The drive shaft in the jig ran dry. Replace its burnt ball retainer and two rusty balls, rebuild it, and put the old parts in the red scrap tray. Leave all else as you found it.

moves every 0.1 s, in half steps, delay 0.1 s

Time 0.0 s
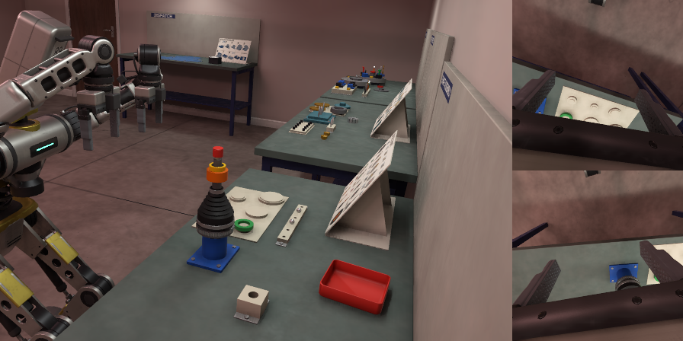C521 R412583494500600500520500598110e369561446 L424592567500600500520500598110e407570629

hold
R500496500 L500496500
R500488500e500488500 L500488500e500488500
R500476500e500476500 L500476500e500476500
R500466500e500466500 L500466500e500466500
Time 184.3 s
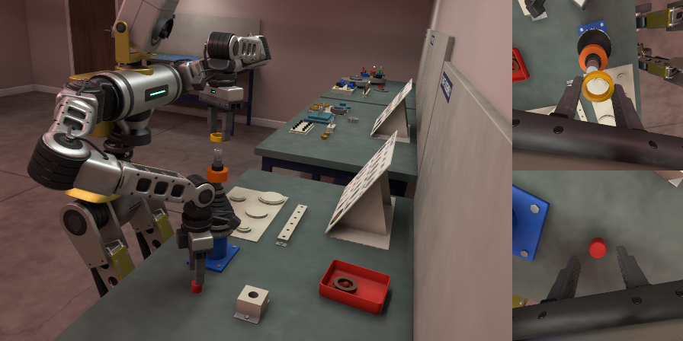C521 R475650457500600500535500406050e419568420 L483577497500600500432500573041e501530566

L501550496500504500500
L500548500
L498540500500500500500
L500524502
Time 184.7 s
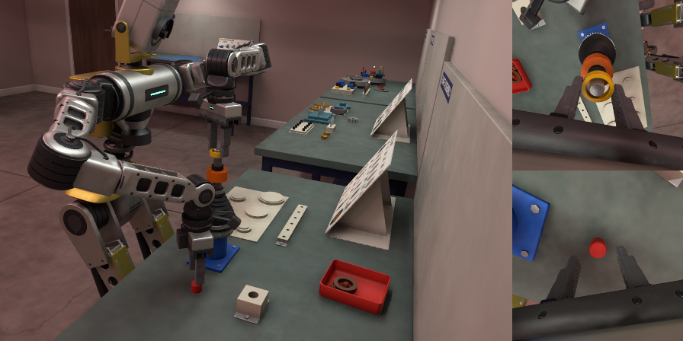C521 R475650457500600500535500406050e419568420 L483587495500600500436500577041e503535564

hold
L500500500
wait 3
L500502498
L500506498
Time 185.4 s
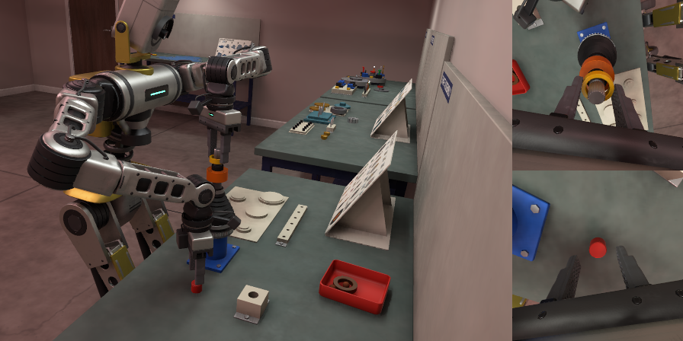C521 R475650457500600500535500406050e419568420 L483590495500600500436500576041e503536564

L500512498
L500514500
L500510500
hold
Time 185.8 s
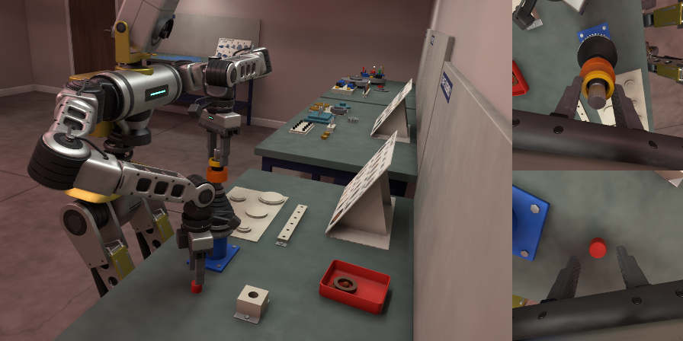C521 R475650457500600500535500406050e419568420 L483592495500600500436500576041e503537564

hold
L500506500
L500510500
L500516500
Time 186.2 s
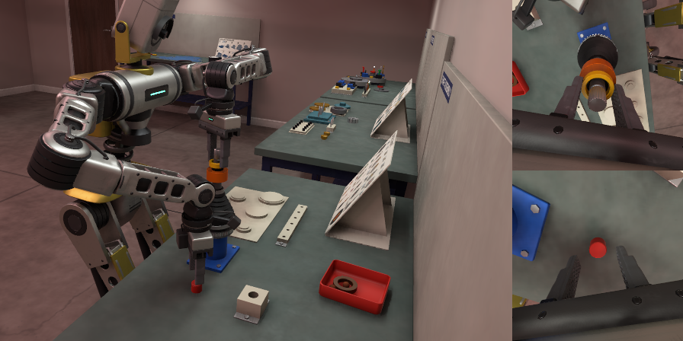C521 R475650457500600500535500406050e419568420 L483593494500600500436500576041e503538564

L500518498e500502500
L500512500
hold
hold
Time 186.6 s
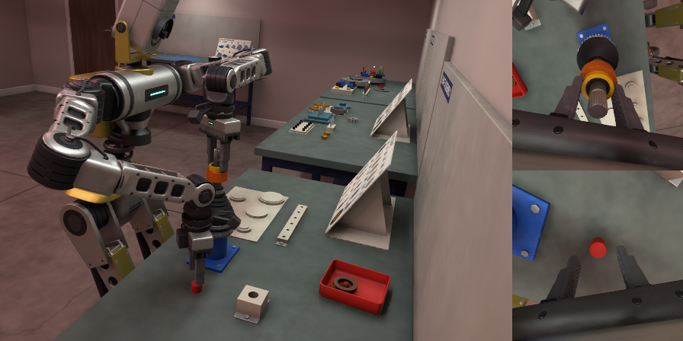C521 R475650457500600500535500406050e419568420 L483595494500600500436500576041e503538563

R502518498 L500504500
R503534497 L500502500500500500514
R502538500 L500500500
R500534500500500500460
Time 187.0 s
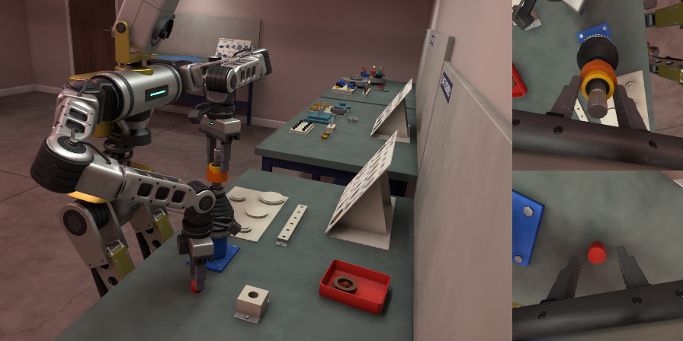C521 R476655457500600500535500406050e420570420 L483595494500600500436500576055e503538564

R500520500500500500460
R500506500500500500468 L500494500500500500540
L500476500500500500540
L503454505500500500526
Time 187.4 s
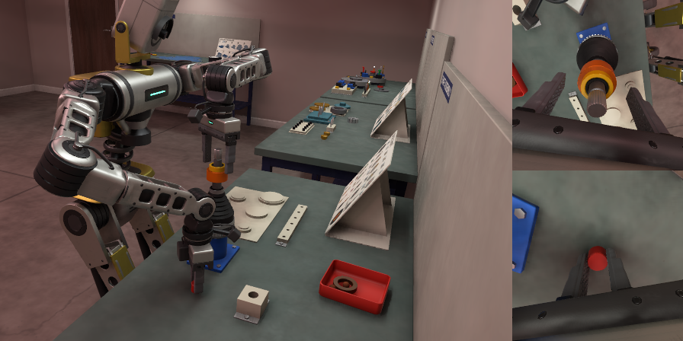C521 R476658457500600500535500406025e421572421 L483594495500600500436500576095e503538564

L510444526
L516446552
L524458577
L527470590
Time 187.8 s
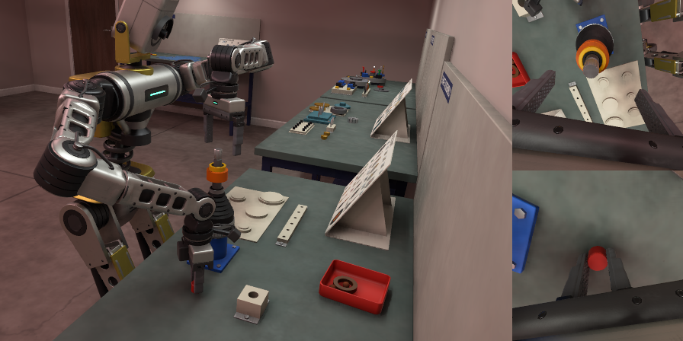C521 R476658457500600500535500406025e421572421 L485583502500600500436500576110e504533570

L528476596
L529482598
L529486598
L530488596e500500598
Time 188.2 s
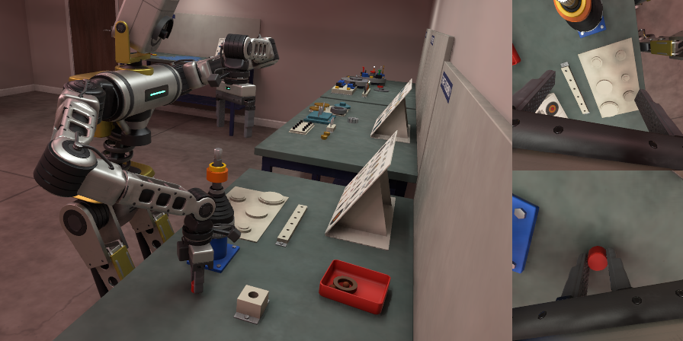C521 R476658457500600500535500406025e421572421 L491578523500600499436501576110e509532590

L527490590
L523490581
L518492561
L514496542
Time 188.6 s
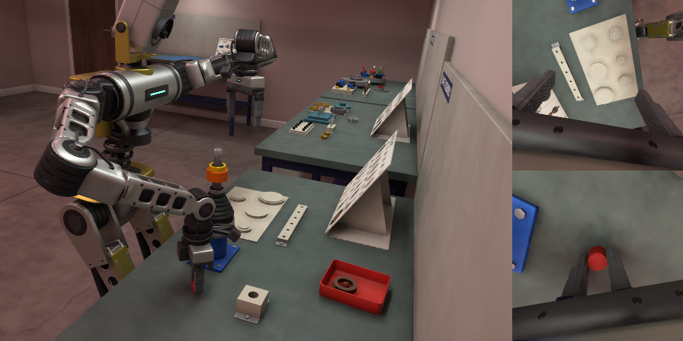C521 R476658457500600500535500406025e421572421 L497576542500600499436501576110e508533611

L507498521
hold
hold
hold
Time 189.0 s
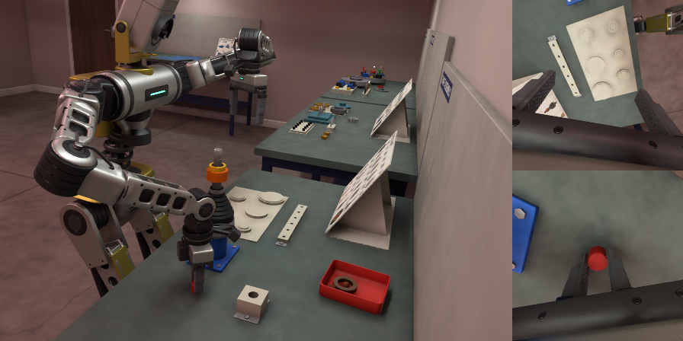C521 R476658457500600500535500406025e421572421 L498575546500600500436500577110e507534616

R500486500
R500472500
R500464500
R500470498
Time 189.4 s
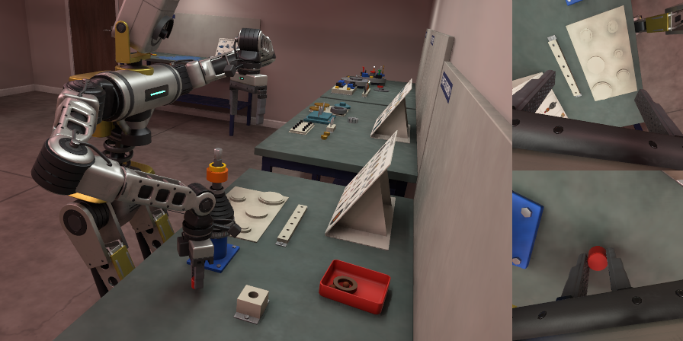C521 R476654457500600500535500406025e421571421 L498575546500600500436500576110e508534616

R500482500
R500494500
hold
hold
R501472506500490500500
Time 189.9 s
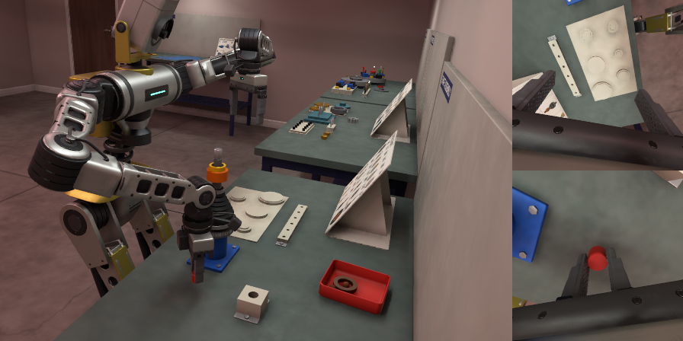C521 R476651457500600500535500406025e419569420 L498575546500600500436500576110e508534616

R501440514500480500500
R502416518500472500500e504464499
R505404521500466500500
R506398527500462502500
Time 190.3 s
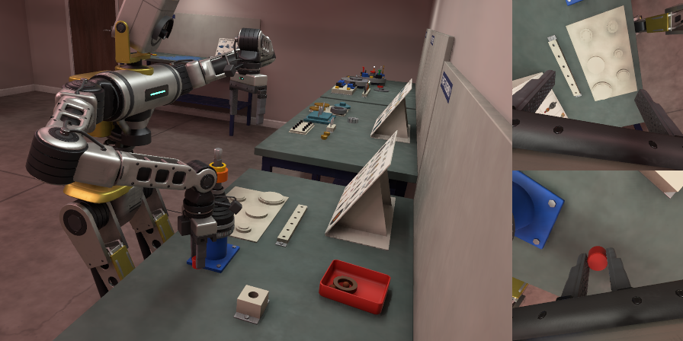C521 R476640459501600500547500412025e419564419 L498575546500600500436500576110e508534616

R507398529500462502500
R507402531500462500500
R505406532500462500500
R506410534498462502500
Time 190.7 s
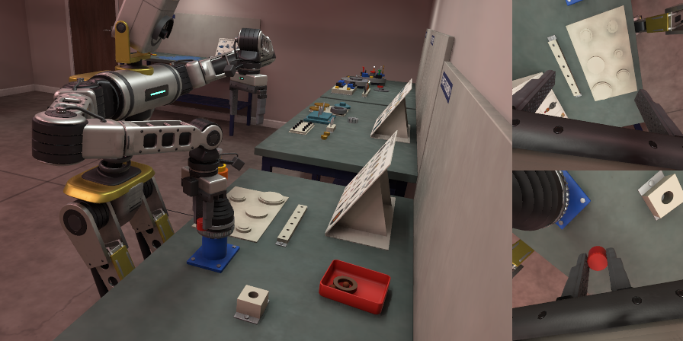C521 R478617465501600500570500428025e421557420 L498575546500600500436500576110e508534616

R506414536500462502500e530458514
R508420535500462500500
R508424537500462500500
R508430537500462500500
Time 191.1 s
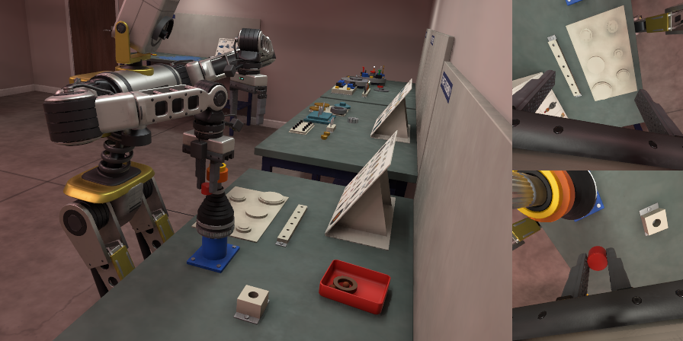C521 R479598473500600500588500452025e427548422 L498575546500600500436500576110e508534616

R507436537500464500500
R507442537500464500500
R508450537500462500500
R508458537500462500500
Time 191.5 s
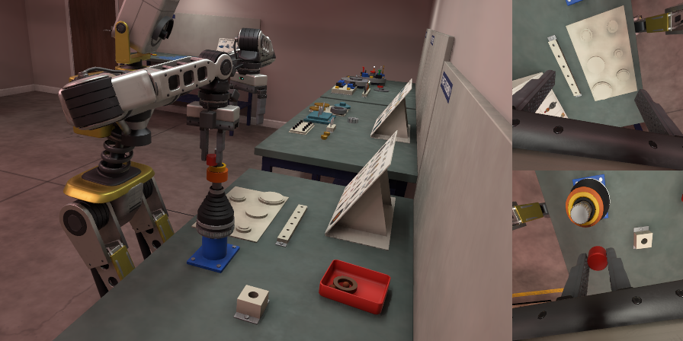C521 R480584481500600500598500478025e435542427 L498575546500600500436500576110e507534616

R506464536500462502500
R506472534500464500500
R505482532500464500500
R504492526500462500500
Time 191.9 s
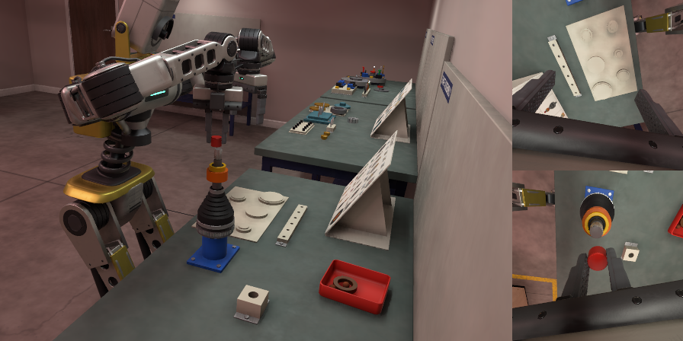C521 R482576489500600500600500507025e441538432 L498575546500600500436500576110e507534616

R503500522502462500500e515498511
R504506516502466500500e510500506
R502514510500470500500
R501524504500480500500
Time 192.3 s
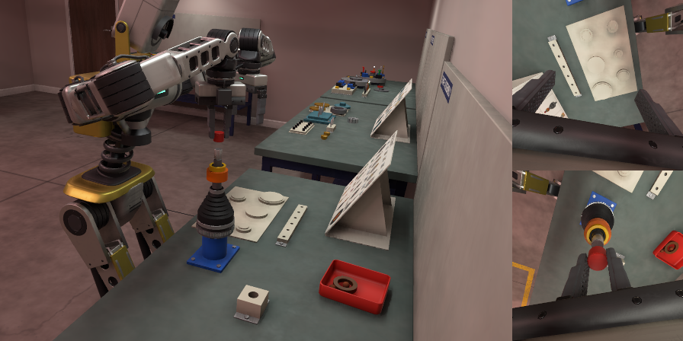C521 R483575494500600500594500534025e445538434 L498575546500600500436500576110e508534616

R500526502500492500500
R500518500
hold
R500502500500500500500
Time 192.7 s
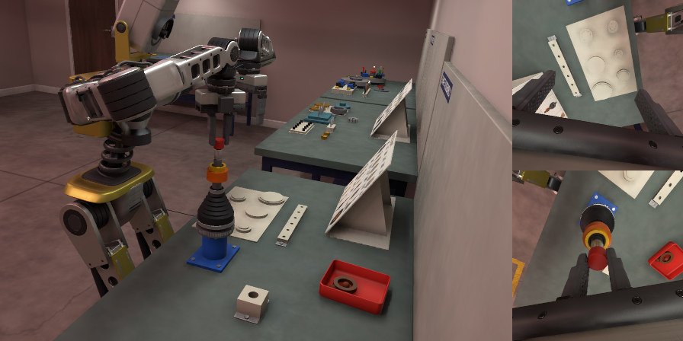C521 R483580494500600500590500543025e446540434 L498575546500600500436500576110e508534616

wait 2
R498502498
R498504498
R498512500
R498518500
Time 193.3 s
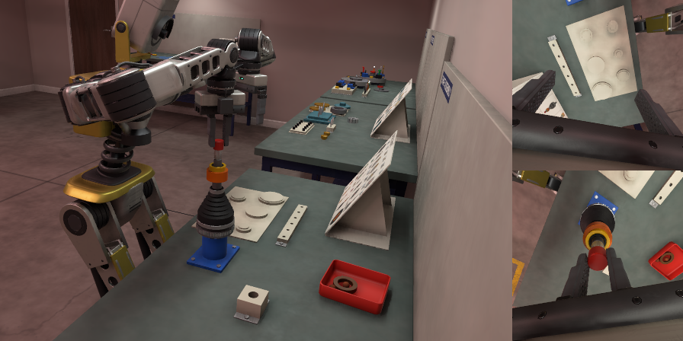C521 R483580494500600500590500543025e446541434 L498575546500600500436500576110e508534616

R498522498
R500522498
R500522500
R500520500
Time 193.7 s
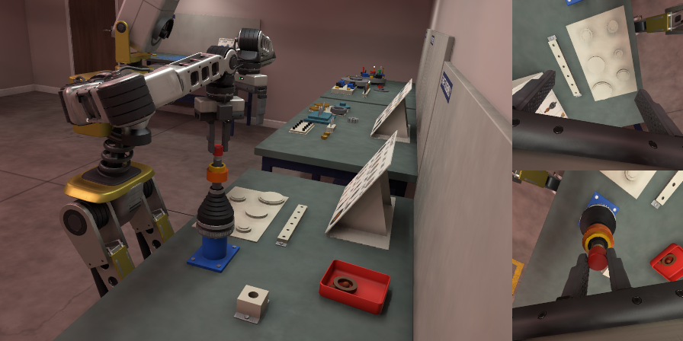C521 R483585494500600500590500543025e446543433 L498575546500600500436500576110e508534616

R500516498
hold
hold
hold
R500510498
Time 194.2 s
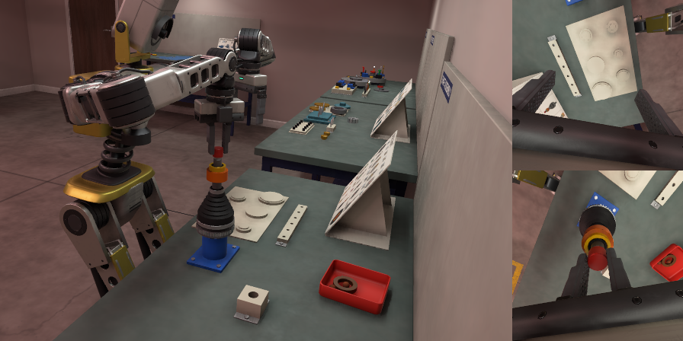C521 R483585494501600500591499542025e446543433 L498575546500600500436500576110e508534616

R500506498498500502514
R500504498498500500513
R498504498500500500500
hold
hold
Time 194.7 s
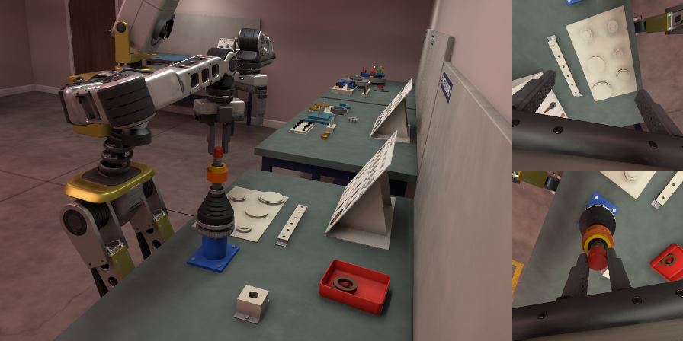C521 R483585494501600500591499542025e446543433 L498575546500600500436500576110e508534616

hold
hold
R500498500
R502492500500500500540
R500474500500500500540
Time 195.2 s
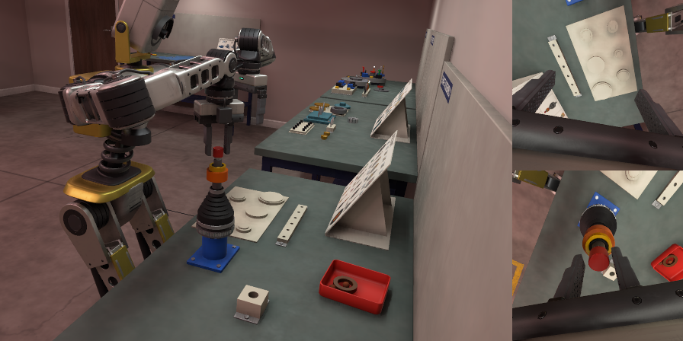C521 R482586494500600500591500542038e446544433 L498575546500600500436500576110e508534616

R498454498500500500540
R491442486500500500539
R479442470e465462490
R463454447e436466472
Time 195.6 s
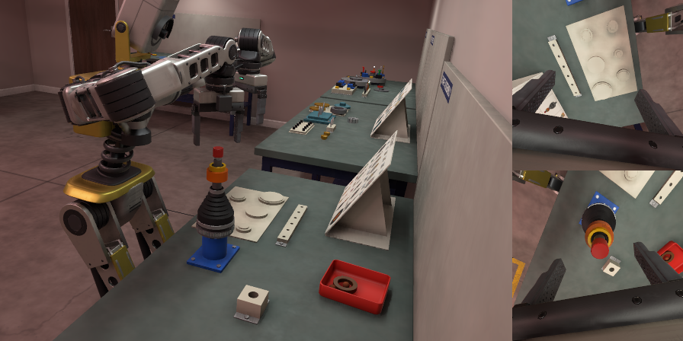C521 R482577493500600500591500542109e445540433 L498575546500600500436500576110e508534616

R449466430e421490459
R444480418e410504457
R446488416e405506462
R448492424e411514469
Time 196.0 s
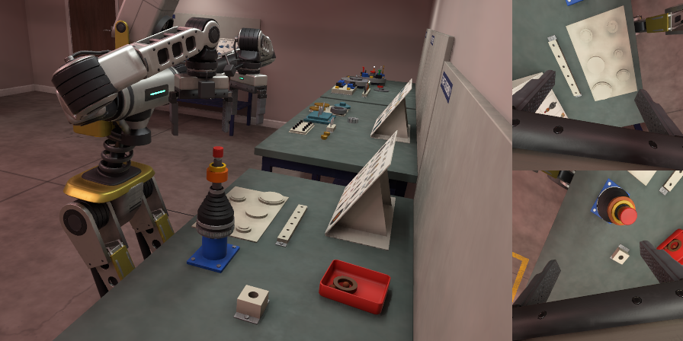C521 R472569479500600500591499542110e428536426 L498575546500600500436500576110e508534616

R454494435
R466498448
R475498465
R488500482
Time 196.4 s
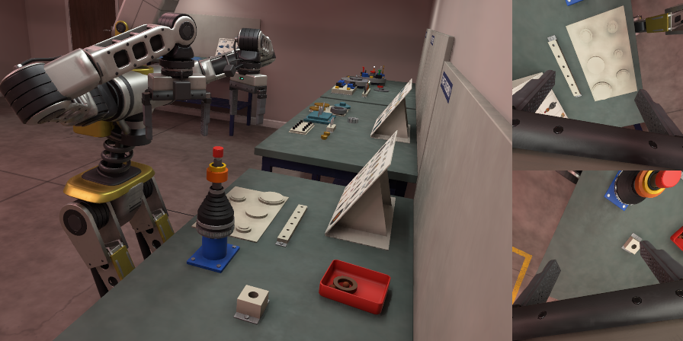C521 R462568464500600501591499543110e411540420 L498575546500600500436500576110e508534616

hold
R500500500
hold
hold
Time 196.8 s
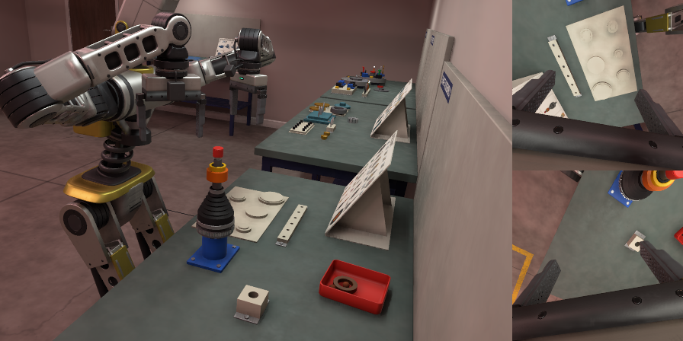C521 R460568462500600500591500543110e409541420 L498575546500600500436500576110e508534616

hold
hold
hold
hold
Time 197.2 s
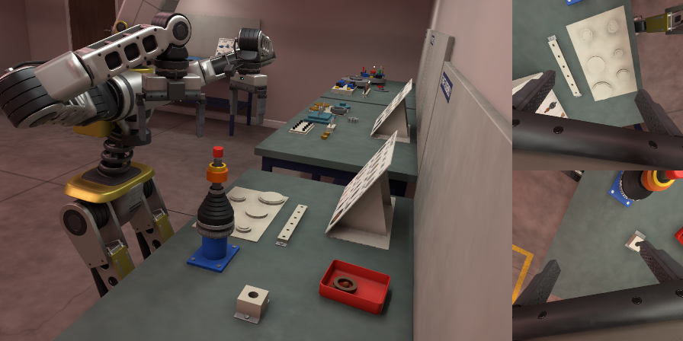C521 R460568462500600500591500542110e409541420 L498575546500600500436500576110e508534616

hold
hold
hold
hold
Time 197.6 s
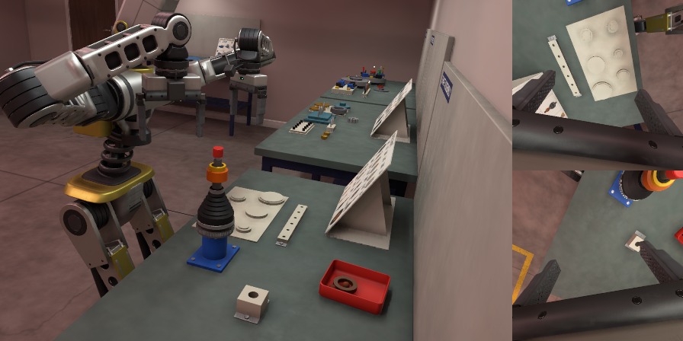C521 R460568462500600500591500542110e409541420 L498575546500600500436500576110e508534616

done
